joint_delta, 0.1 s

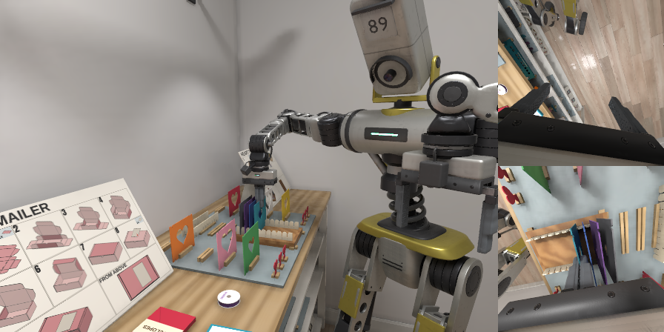R joints 71 105 -85 138 -97 77 -3, 239 -375 128, 0 0 -100, 60 -80 0, 1. L joints 92 66 -74 130 -77 103 -114, 320 240 252, 0 0 -100, 0 100 0, 110. Torso joints 446. Base. Camera 812 461 441, -53 -83 -17, -84 54 -2

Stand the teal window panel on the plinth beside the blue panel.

R500500500500500500500514 B500500500
